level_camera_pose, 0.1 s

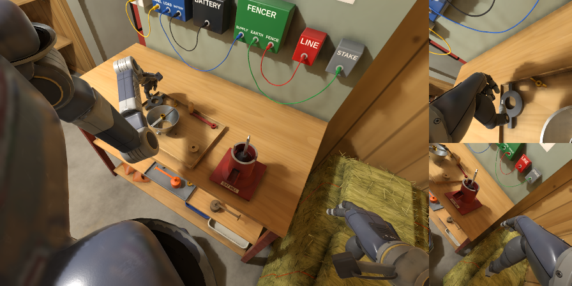R 281 468 99, 0 100 0, 21 0 98, 96, tips 15 -12 123, 21 106 124, 4 106 125, -13 107 122, -28 104 102. L -252 665 755, 0 100 -1, -18 -1 -98, 16, tips 17 -25 106, 17 -69 108, 6 -43 74, -10 -40 66, -21 -39 60. Base. Camera 732, 4 81 59, 100 -5 0
R570617275500600500521500598096t500500500i500500500m500500500r500500500l500500500 L437666439500600499482499402016t500500500i500500500m500500500r500500500l500500500 B500500500

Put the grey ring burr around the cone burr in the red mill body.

L436667439500600500483500402016t500501500i500500499r500500499
